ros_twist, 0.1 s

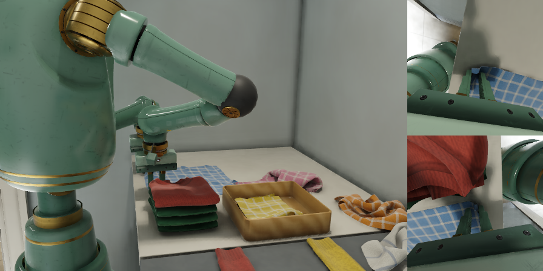R 245 -106 814, 2 3 -100, -92 38 -1, 18. L 323 95 814, 5 8 -100, 93 -36 2, 18. Base. Camera -233 -977 1222, 58 78 -24, 81 -59 1

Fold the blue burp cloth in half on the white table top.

right_twist: {linear: {x: 0.007, y: -0.006, z: -0.009}, angular: {x: 0.00, y: 0.00, z: 0.00}}
right_gripper: {position: 0.013}
left_twist: {linear: {x: 0.014, y: -0.003, z: -0.009}, angular: {x: 0.00, y: 0.00, z: 0.00}}
left_gripper: {position: 0.013}
cmd_vel: {linear: {x: 0.000, y: 0.000}, angular: {z: 0.00}}
